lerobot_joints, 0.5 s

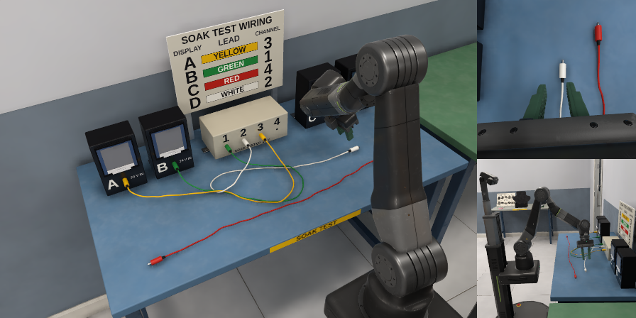R joints 8 32 92 -29 54 95, 528 -216 82, 3 -41 -91, -100 -7 0, 30. Torso joints 380. Base. Camera -248 545 881, 69 -33 -65, -47 -88 -5
{"j1.pos": 8.3, "j2.pos": 31.9, "j3.pos": 91.9, "j4.pos": -29.4, "j5.pos": 54.4, "j6.pos": 94.7, "grip.pos": 27, "t1.pos": 380.0, "forward.pos": 0.0, "left.pos": 0.0, "turn_left.pos": 0.0}

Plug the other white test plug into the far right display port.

{"j1.pos": 11.7, "j2.pos": 33.8, "j3.pos": 92.5, "j4.pos": -30.6, "j5.pos": 52.7, "j6.pos": 97.4, "grip.pos": 27, "t1.pos": 380.0, "forward.pos": 0.2, "left.pos": 0.0, "turn_left.pos": 0.0}
